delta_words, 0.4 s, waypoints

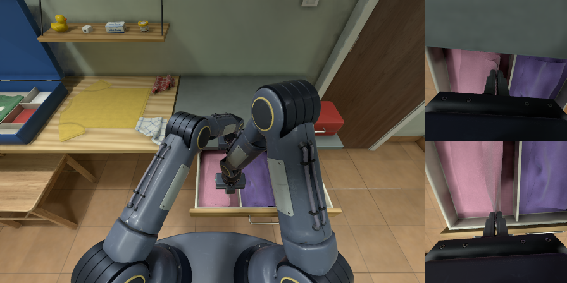R 67 746 314, 0 100 0, 100 0 1, 3. L 81 760 509, 0 100 0, 100 0 1, 2. Base. Head 0 52. Camera 1536, 0 79 61, 100 0 0

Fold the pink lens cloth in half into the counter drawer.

R right 21 down 14 tipaway 0 close 3 L right 18 down 14 away 1 tipaway 0 close 2 B500500500 E500500
